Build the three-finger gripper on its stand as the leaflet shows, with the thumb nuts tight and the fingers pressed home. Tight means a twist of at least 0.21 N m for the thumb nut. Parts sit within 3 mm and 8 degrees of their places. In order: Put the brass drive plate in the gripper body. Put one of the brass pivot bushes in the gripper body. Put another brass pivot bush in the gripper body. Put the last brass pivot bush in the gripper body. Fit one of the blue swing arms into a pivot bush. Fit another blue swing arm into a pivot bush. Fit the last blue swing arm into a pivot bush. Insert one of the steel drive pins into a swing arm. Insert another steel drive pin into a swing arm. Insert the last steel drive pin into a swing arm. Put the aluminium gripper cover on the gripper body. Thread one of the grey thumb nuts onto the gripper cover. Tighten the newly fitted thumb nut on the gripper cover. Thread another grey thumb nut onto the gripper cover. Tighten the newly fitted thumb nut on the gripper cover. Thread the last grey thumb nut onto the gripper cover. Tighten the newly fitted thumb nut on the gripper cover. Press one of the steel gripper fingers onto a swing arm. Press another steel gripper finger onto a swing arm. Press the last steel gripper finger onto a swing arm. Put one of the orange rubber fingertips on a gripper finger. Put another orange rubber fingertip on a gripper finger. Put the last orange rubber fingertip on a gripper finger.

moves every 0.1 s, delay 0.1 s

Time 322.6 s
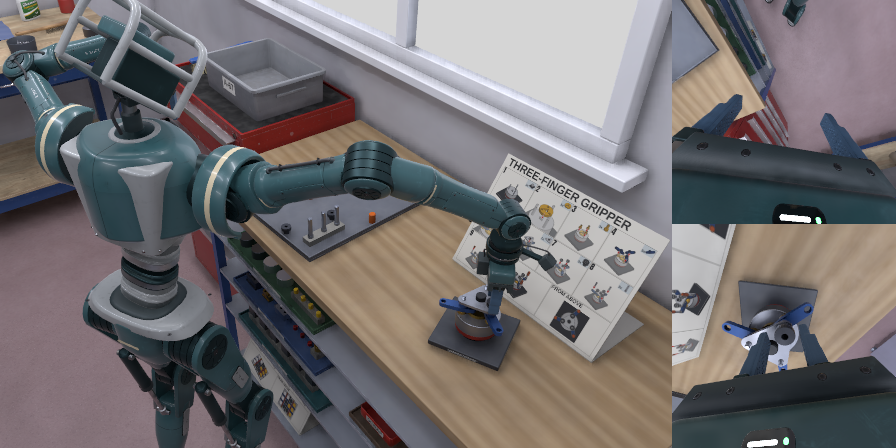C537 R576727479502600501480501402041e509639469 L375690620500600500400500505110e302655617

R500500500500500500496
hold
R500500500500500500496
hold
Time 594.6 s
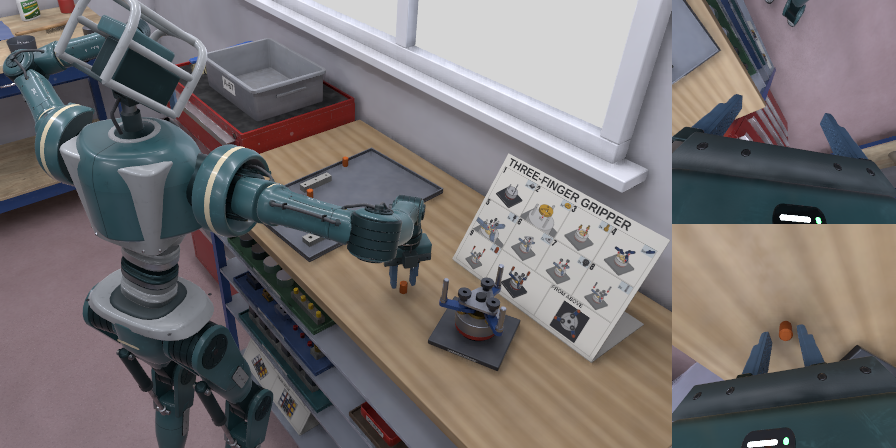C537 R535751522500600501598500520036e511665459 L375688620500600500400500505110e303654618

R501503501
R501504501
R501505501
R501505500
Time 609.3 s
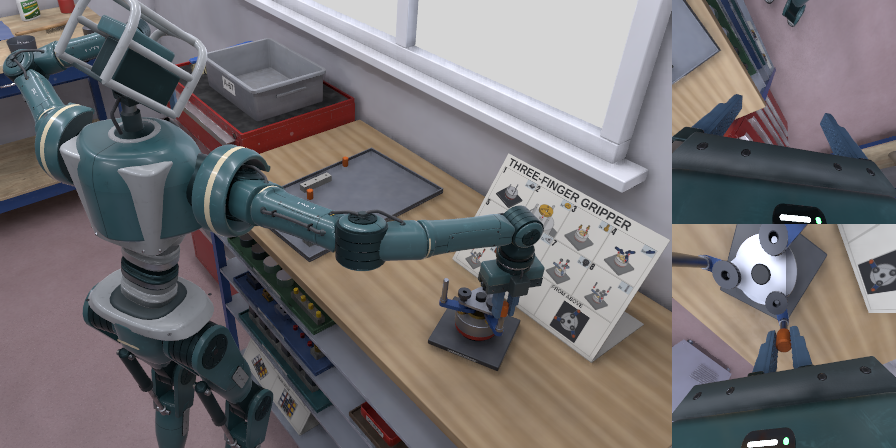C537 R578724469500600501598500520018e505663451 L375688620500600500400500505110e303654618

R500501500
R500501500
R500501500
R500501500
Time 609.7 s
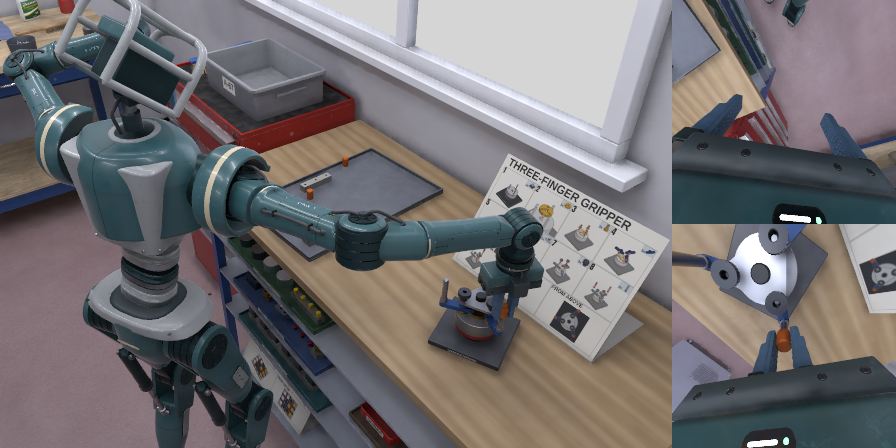C537 R578724469500600501598500520018e505663451 L375688620500600500400500505110e303654618

R500501500
R500501500
R500502500
R500502500
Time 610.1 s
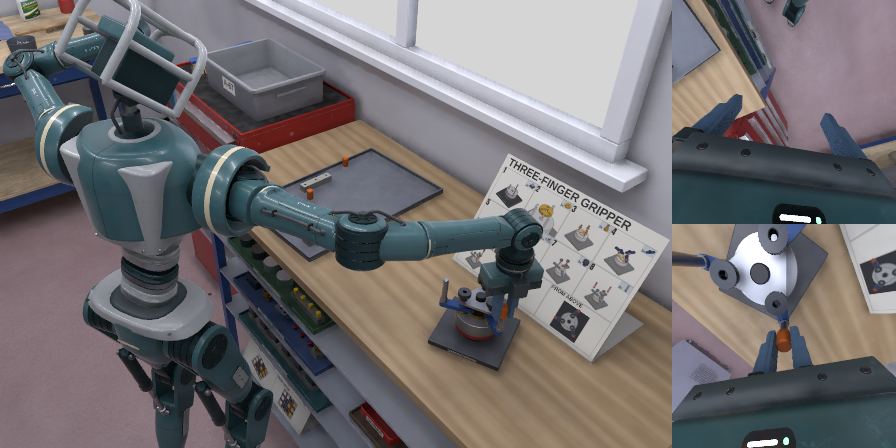C537 R578725469500600501598500520018e505663451 L375688620500600500400500505110e303654618

R500502500
hold
R500502500
R500503500
R500504500
R500500500
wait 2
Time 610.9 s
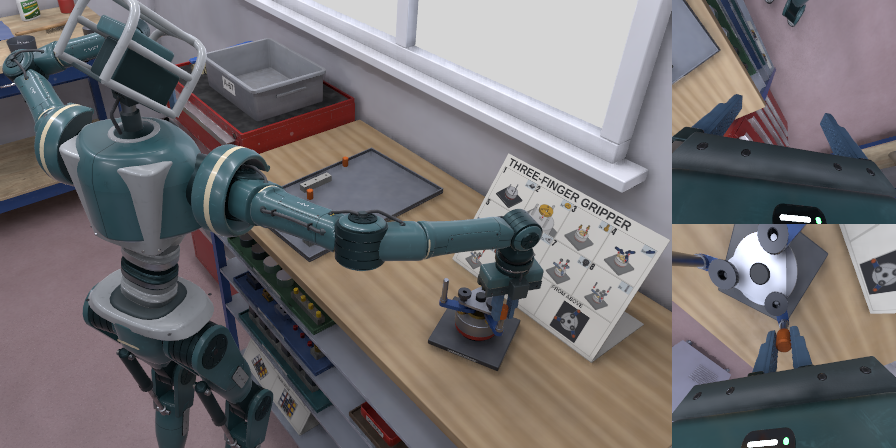C537 R578725469500600501598500520018e505663451 L375688620500600500400500505110e303654617

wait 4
R500501500
hold
R500502500
hold
R500503500
hold
hold
R500504500
hold
R500505500
hold
R501501500500500500500
R500501500
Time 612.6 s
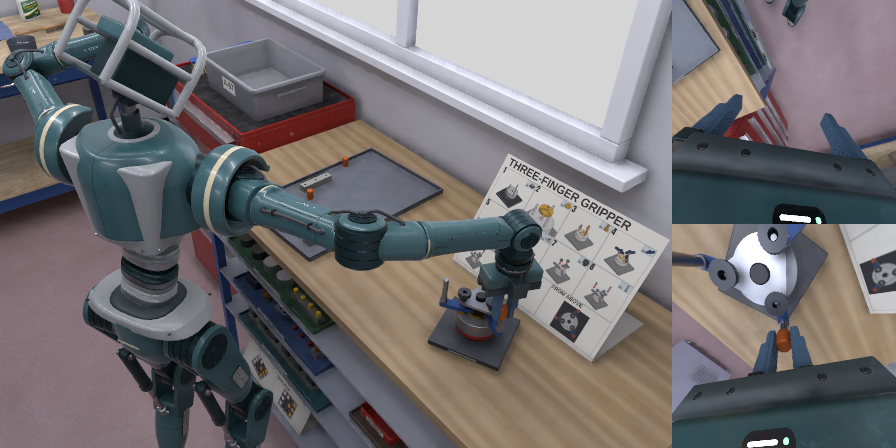C537 R578725469500600501598499520018e505663451 L374688620500600500400500505110e303654618

R500501500
hold
hold
hold
R500501500500500500516
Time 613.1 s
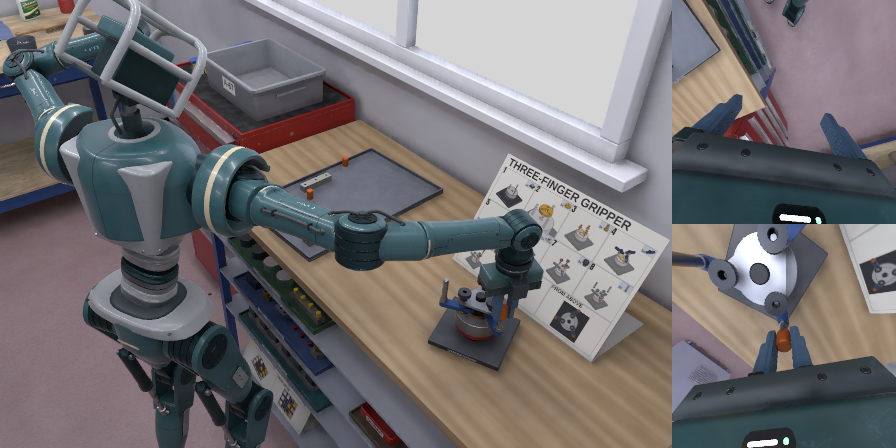C537 R578725469500600501598499520018e505663451 L375688620500600500400500505110e303654618

hold
hold
hold
hold
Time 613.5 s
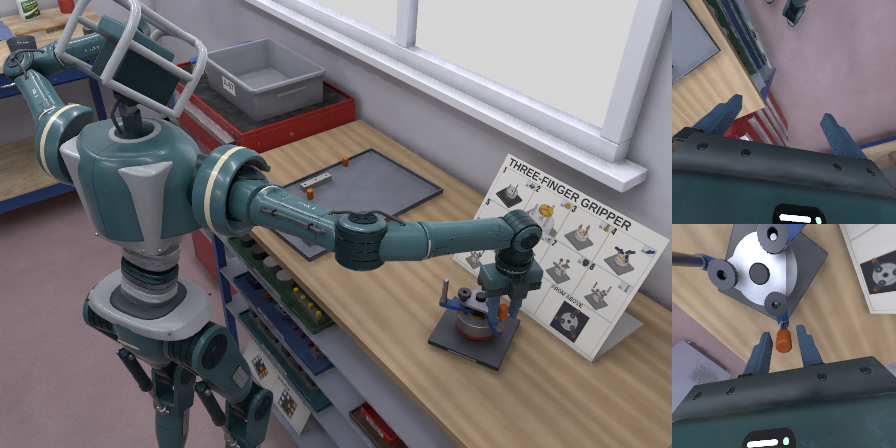C537 R578726469500600501598499520034e505663451 L375688620500600500400500505110e303654618

hold
R500497500
R500492500
R500484500
R500477501
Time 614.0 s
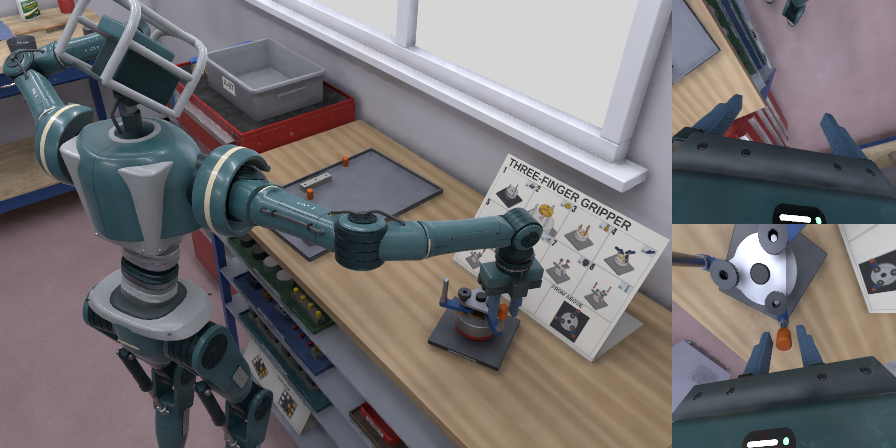C537 R578724469500600501598499520034e505663451 L375688620500600500400500505110e303654618

R498469503
R494465507
R486472518
R478483530
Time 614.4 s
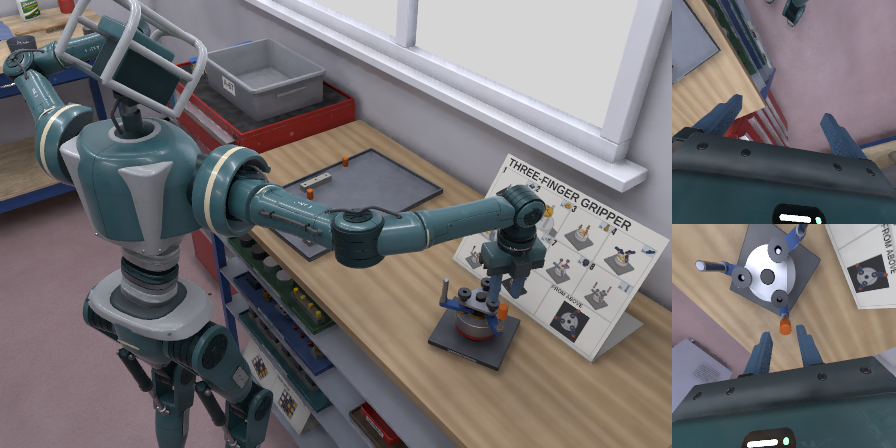C537 R577711470501600501598499520034e504660451 L375688620500600500400500505110e303654617

R475494537e495500495
R475501539
R474505540
R473507540501500501505
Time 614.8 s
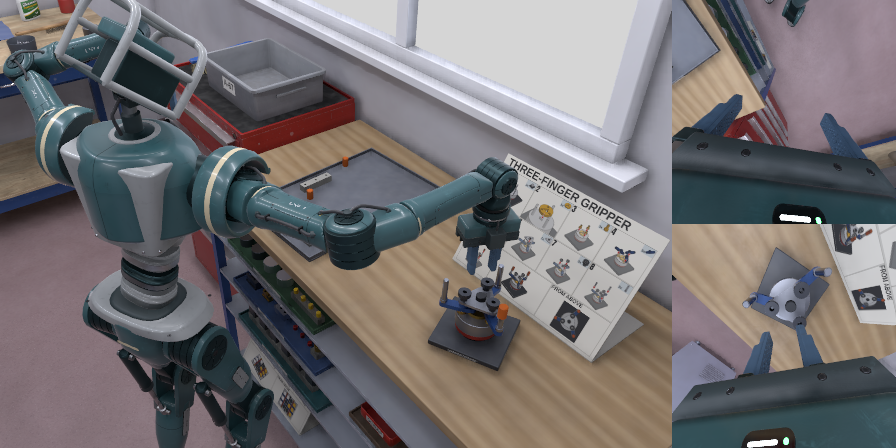C537 R568707483501600501598499520034e501659448 L375688620500600500400500505110e303655618

R473507541
R474506543
R473506542500499501497
R473507539
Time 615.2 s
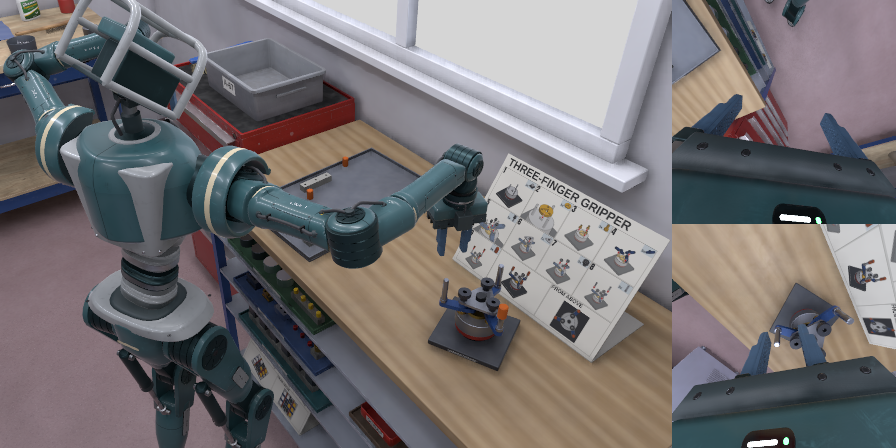C537 R555710504500600501598499520039e503659450 L375688620500600500400500505110e303654618

R473507538
R473508538
R474507538
R475506539
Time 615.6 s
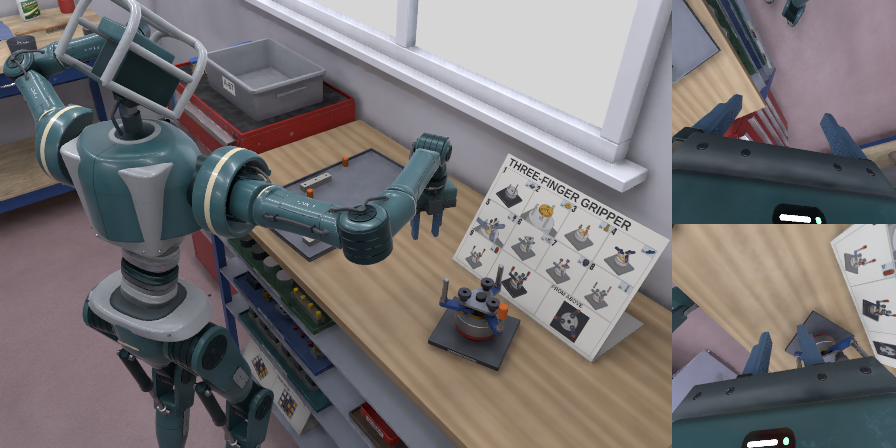C537 R543713522500600501598500521036e508662455 L375688620500600500400500505110e303655618

R474505539
R473505539
R473505539
R473506539e516518534
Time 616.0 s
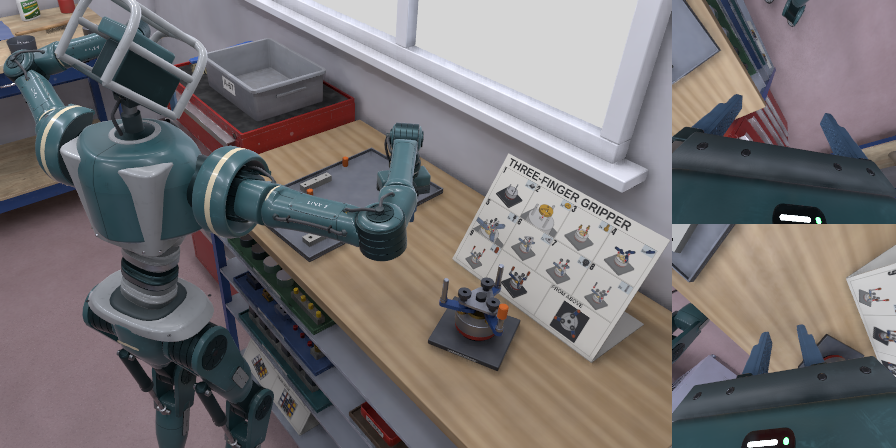C537 R531715539500600501598500521036e516669466 L375688620500600500400500505110e303655618

R474507540
R474508540e512517540
R474507540
R474506540
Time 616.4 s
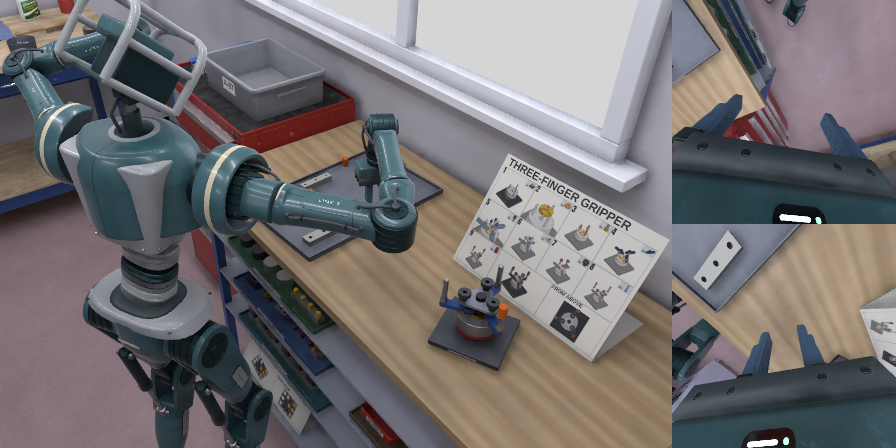C537 R520718557500600501598500521036e523677483 L375688620500600500400500505110e303654617

R474506540
R475506541e501513547
R473505541
R471504541
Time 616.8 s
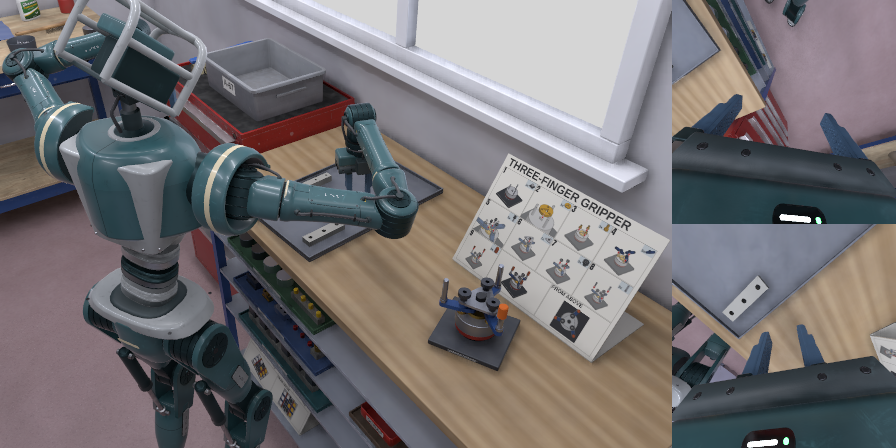C537 R508721575500600501598500521036e524685504 L375688620500600500400500505110e303654618

R471505540e492500544
R473507540
R474507540
R474507539
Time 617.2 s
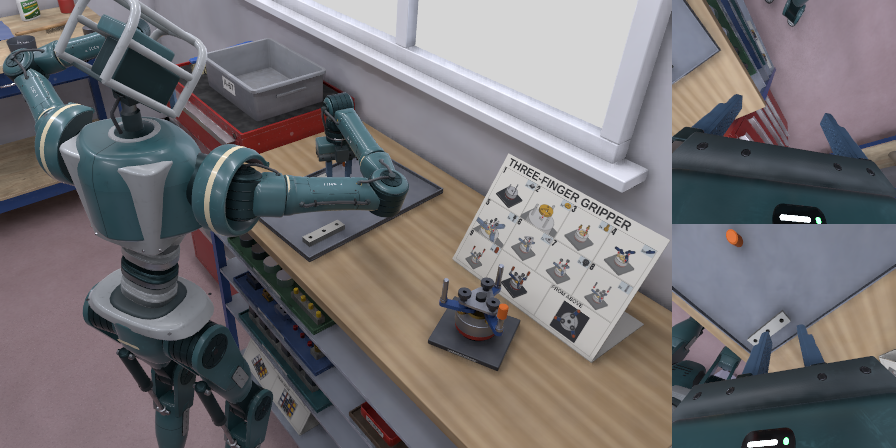C537 R496723593500600501598500521036e521686524 L375687620500600500400500505110e303654618

R473506539
R472508538
R475514536
R479522532
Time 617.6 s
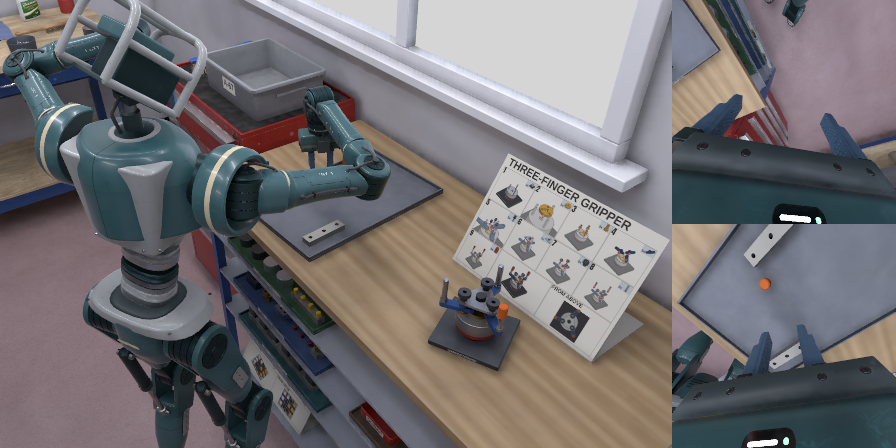C537 R484727611500600501598500521036e512688543 L375688620500600500400500505110e303654618

R485530523
R491535513
R497533505
R500527501
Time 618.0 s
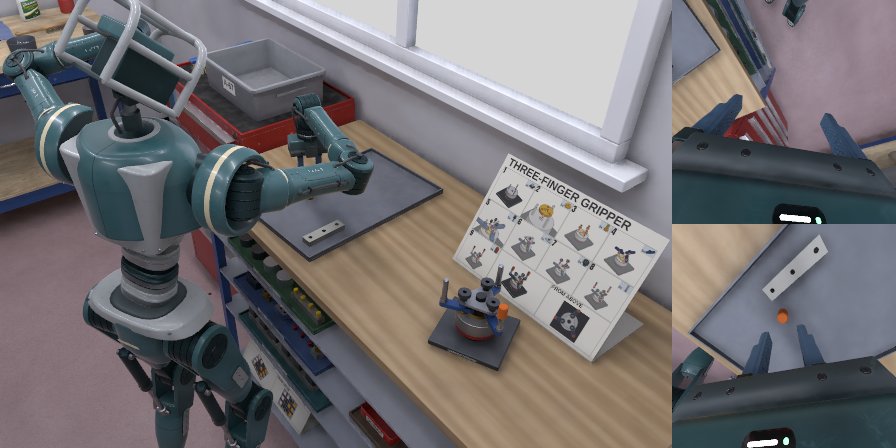C537 R477739622500600501598500521036e504693552 L375688620500600500400500505110e303654618

R500518500
R500511500
R500505500
hold
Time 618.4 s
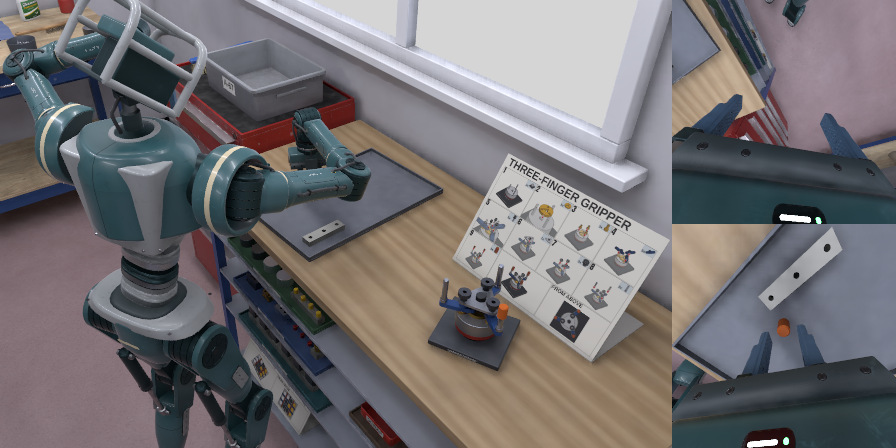C537 R477748622500600501598500521036e503696551 L375688620500600500400500505110e303654617

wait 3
R500501500
R500502500
R500503500
R500505501
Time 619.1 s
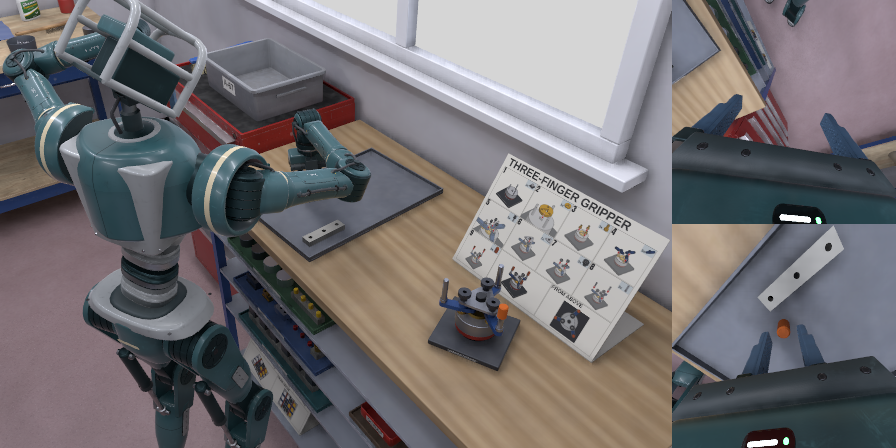C537 R477748622500600501598500521036e503697551 L375688620500600500400500505110e303654617

R500507501
R499509500
R499510500
R500509500
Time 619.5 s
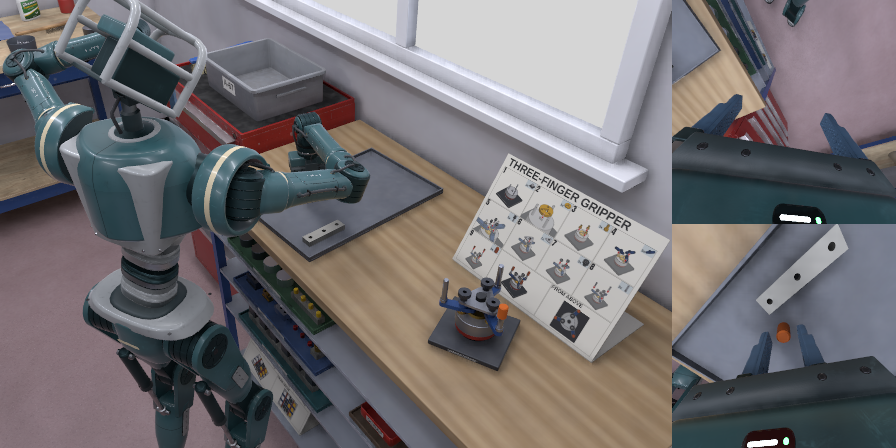C537 R477751622500600501598500521036e503698551 L375688620500600500400500505110e303654617

R500507500
R500506500
hold
R500502500
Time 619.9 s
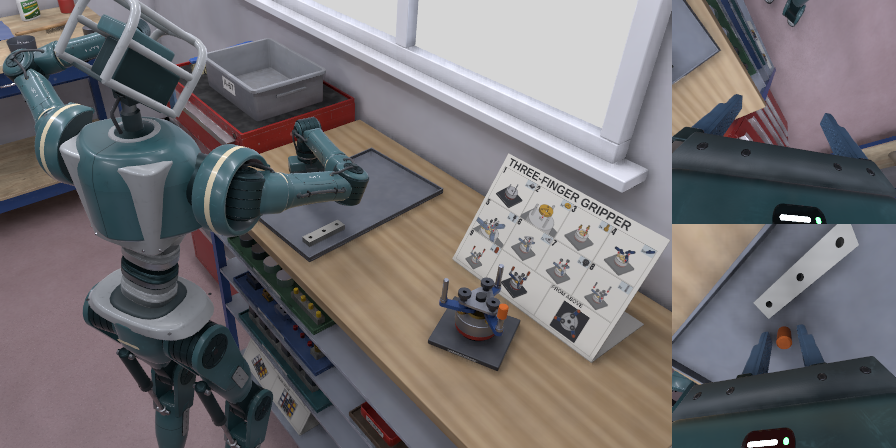C537 R477755622500600501598500521036e502699551 L375688620500600500400500505110e303654618

R500501500500500500478
hold
hold
hold
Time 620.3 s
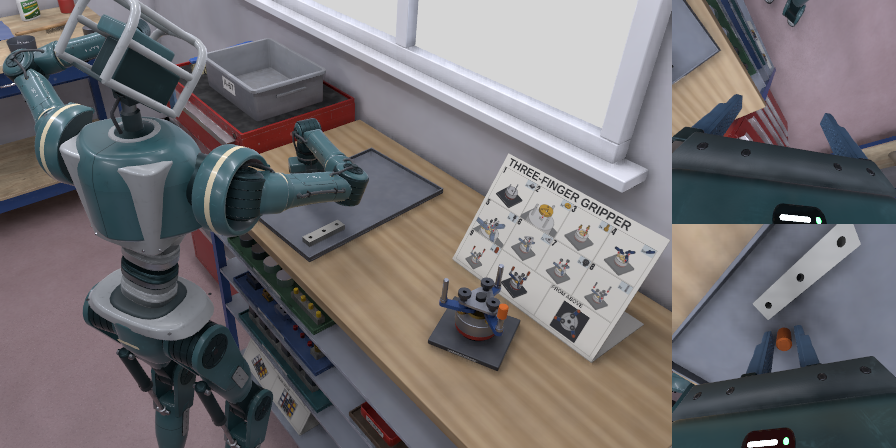C537 R477755622500600501598500521025e502700551 L375688620500600500400500505110e303654618

hold
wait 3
R500496500
R500492501
R499485501
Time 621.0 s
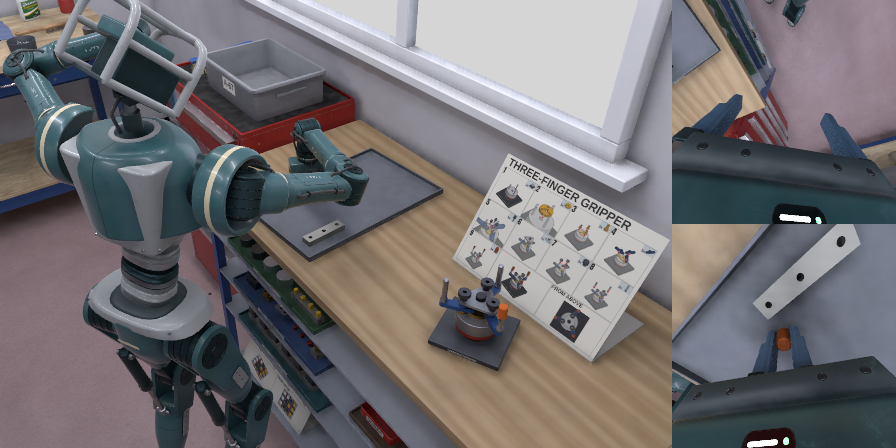C537 R477755622500600501598500521018e502699551 L375688620500600500400500505110e303654618

R499477501
R500468501
R500462500
R503457495
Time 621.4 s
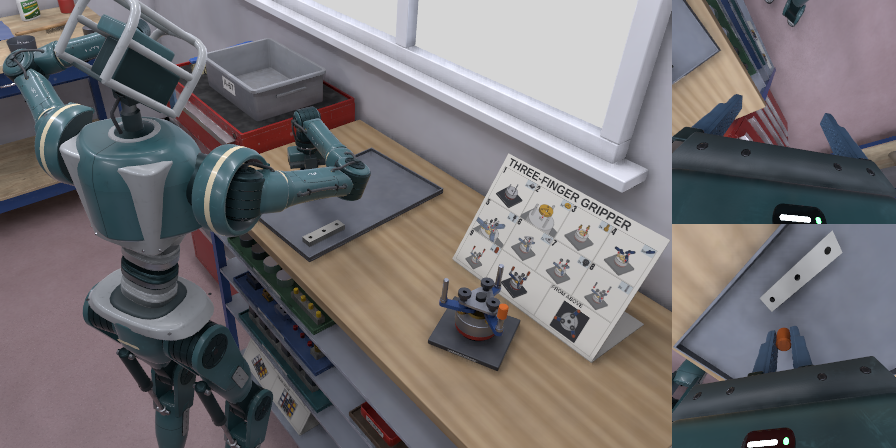C537 R477747622500600502598500521018e503695552 L375688620500600500400500505110e303654618

R507457489
R517464481
R525474473e523484475
R531485467e526484466
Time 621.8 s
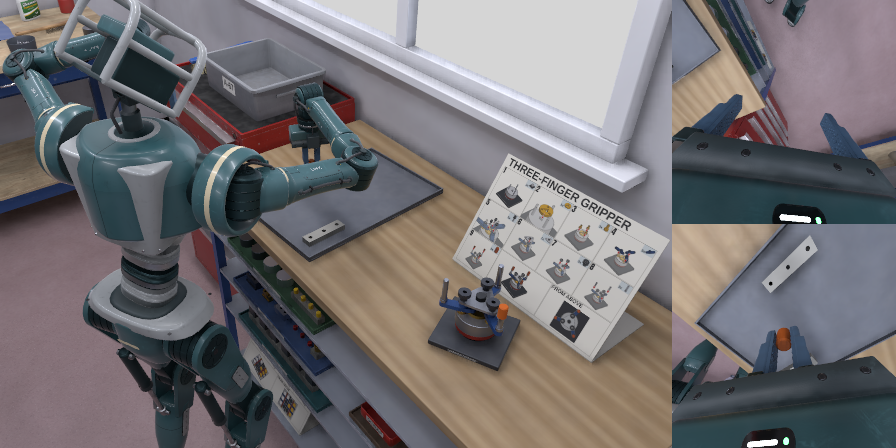C537 R480727618500600502598500521018e508687549 L375688620500600500400500505110e303654617

R534492464
R534495464
R532496464
R532495464
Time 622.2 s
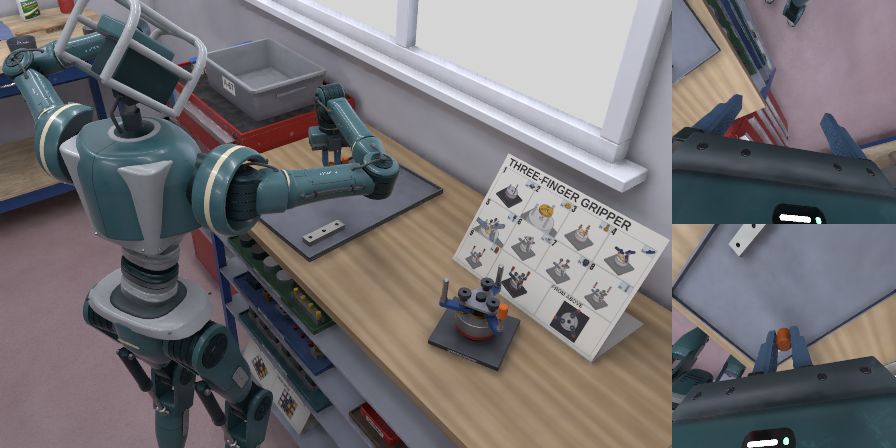C537 R495722602500600502598500521018e519683532 L375688620500600500400500505110e303654617

R532495464
R532495465
R532495465
R533494465
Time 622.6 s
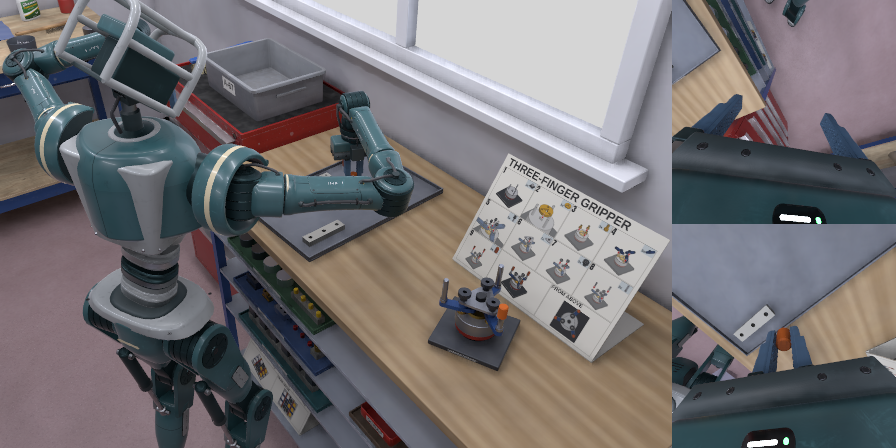C537 R509720586500600502598500521018e524681513 L375688620500600500400500505110e303654617

R532494465
R531495465
R531496465
R531496465
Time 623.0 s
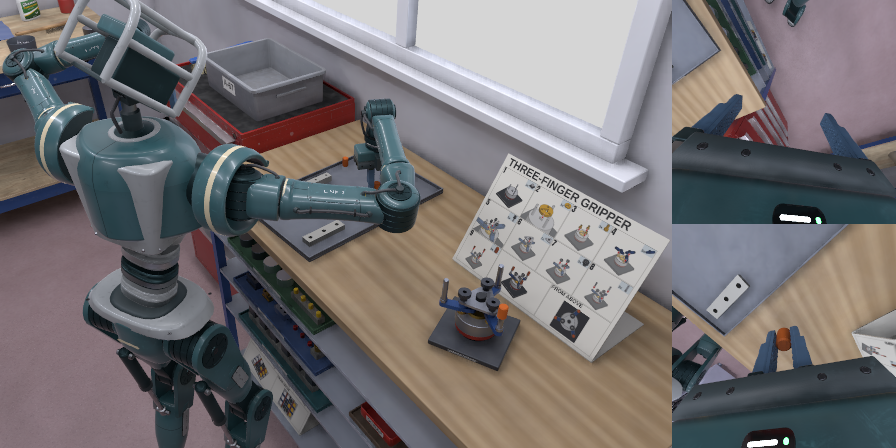C537 R523717570499600502598500521018e525678496 L375688620500600500400500505110e303654617

R532496466
R533495465
R532495463500501500500
R532495463
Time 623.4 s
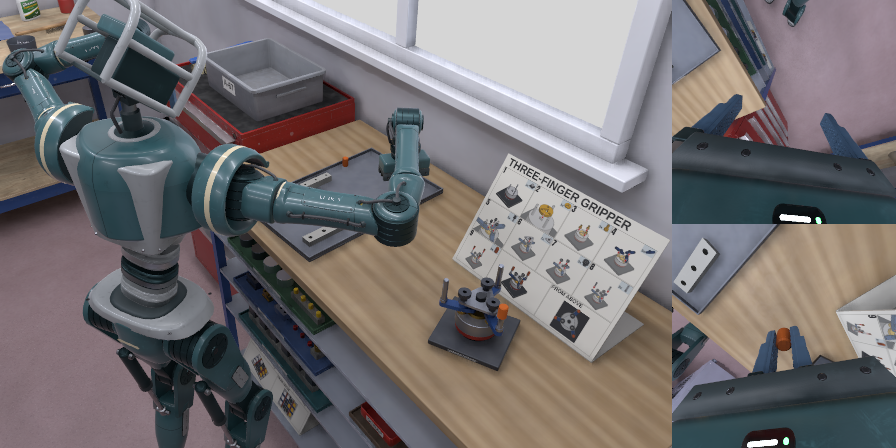C537 R537715554499600502598500521018e522674481 L375688620500600500400500505110e303654617

R533495464
R534494464
R533493463
R533493463
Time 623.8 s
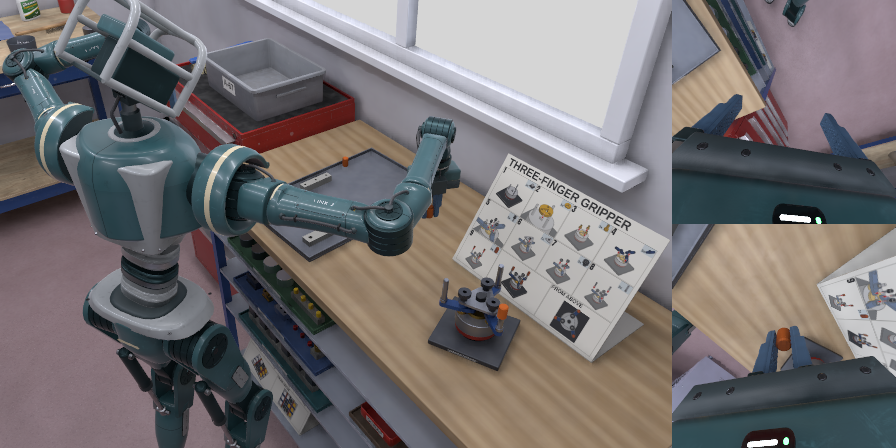C537 R552713538499600502598501520018e519671471 L375688620500600500400500505110e303654617

R533494464
R534495465
R534496464
R533496464
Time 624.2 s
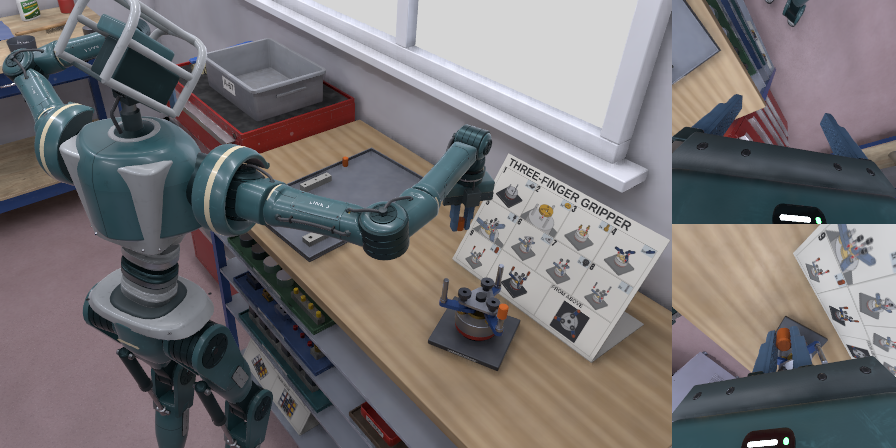C537 R566710521499600502598501520018e516669467 L375688620500600500400500505110e303654617

R531497465
R529501468499500499500
R525506474
R516514485
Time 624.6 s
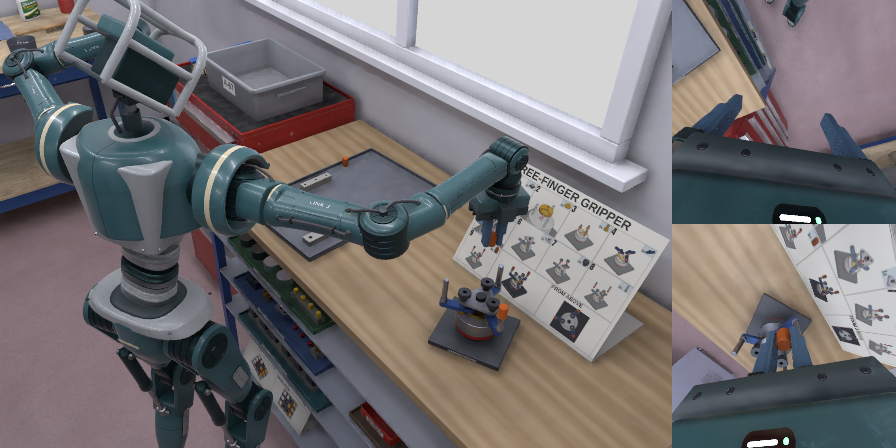C537 R580709505499600502598501520018e517669468 L375688620500600500400500505110e303654617

R507519494
R502517499
R500511501
R500505501
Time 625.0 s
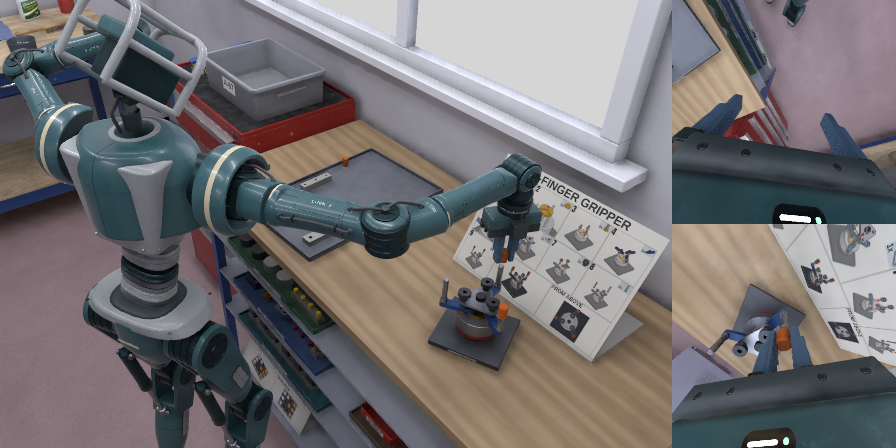C537 R584716501500600501598500520018e517670468 L375688620500600500400500505110e303654617

hold
R500500500
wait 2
R500502499
R500504499
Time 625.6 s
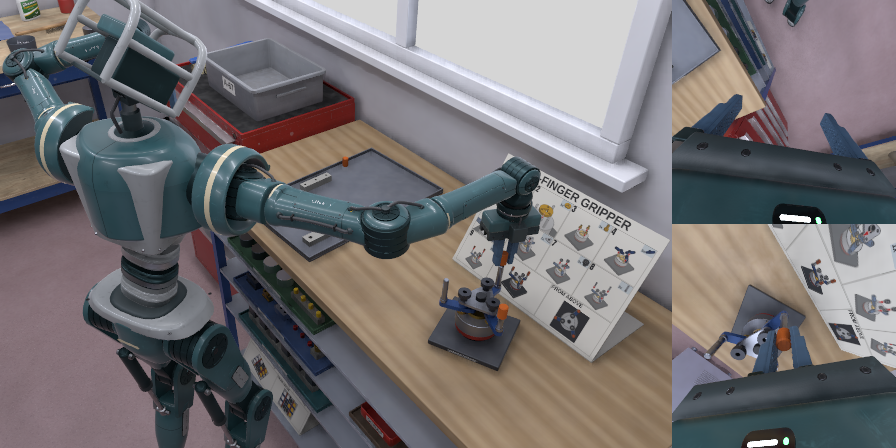C537 R584717501500600501598500520018e517670468 L375688620500600500400500505110e303654617

R500504499
R500503500
hold
hold
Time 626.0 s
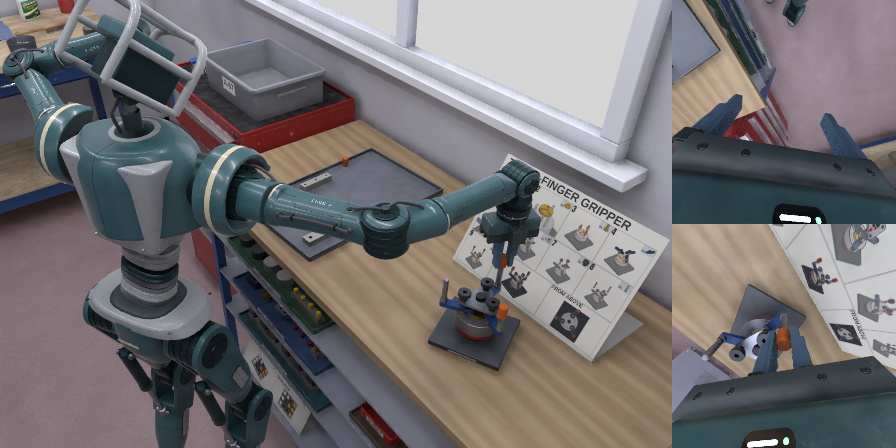C537 R584719501500600501598500520018e517670468 L375688620500600500400500505110e303654617

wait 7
R500501500
hold
R500501500
R500501500
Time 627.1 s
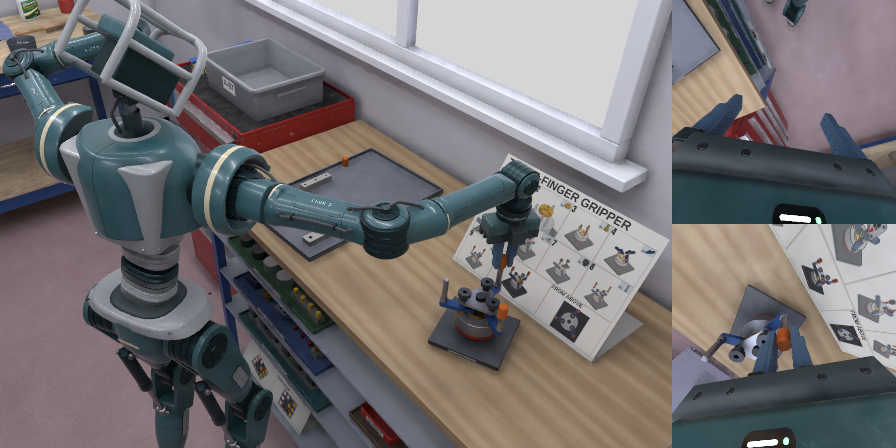C537 R584719501500600501598500520018e517670468 L375688620500600500400500505110e303654617

R499501499
R499501499
R500501500
hold
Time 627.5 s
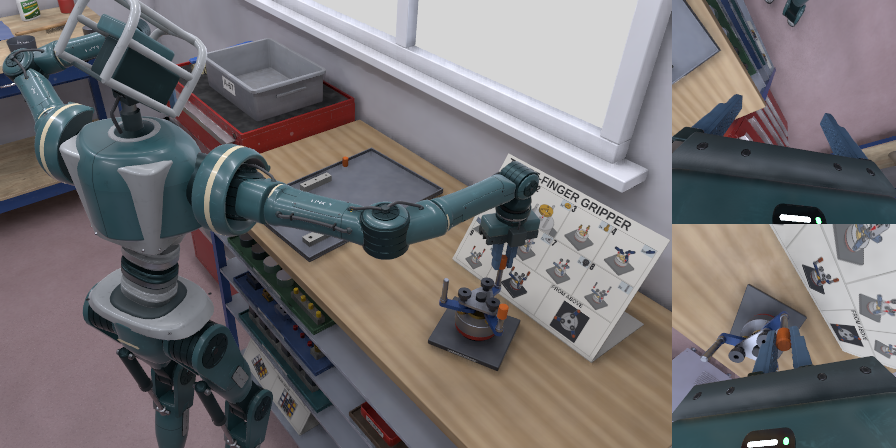C537 R584720501500600501598500520018e517670468 L375688620500600500400500505110e303654617

R500501500
R500501500
R500501500
R501501500
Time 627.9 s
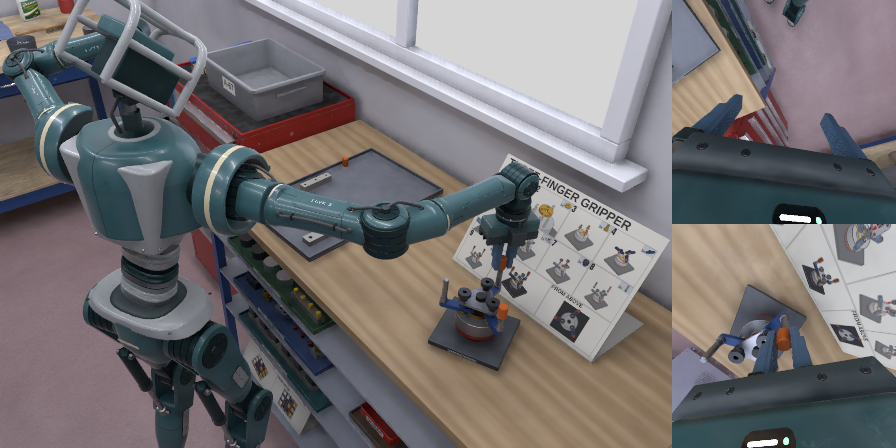C537 R584720501500600501598500520018e517670468 L375688620500600500400500505110e303654617

R501501500
R500501500
R500501500
R500501500
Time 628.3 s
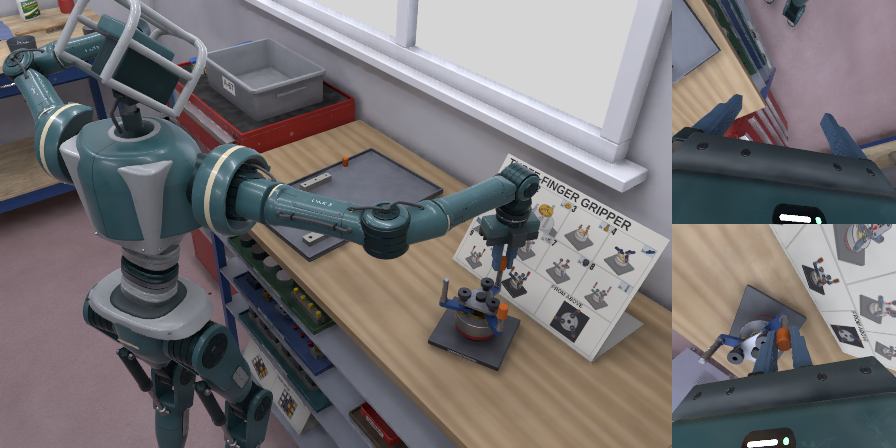C537 R584720501500600501598500520018e517670468 L375688620500600500400500505110e303654617

R500502500
hold
R500502500
R500502500
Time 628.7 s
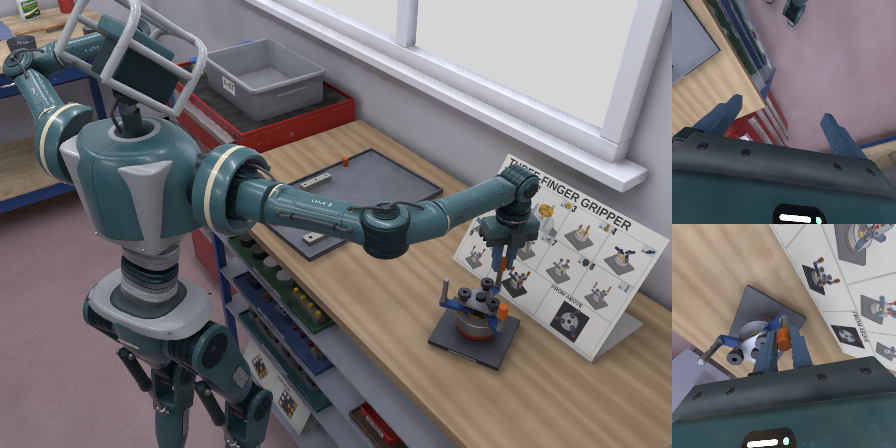C537 R584721501500600501598500520018e517670468 L375688620500600500400500505110e303654617

R500502500
R500502500
R500503500
hold
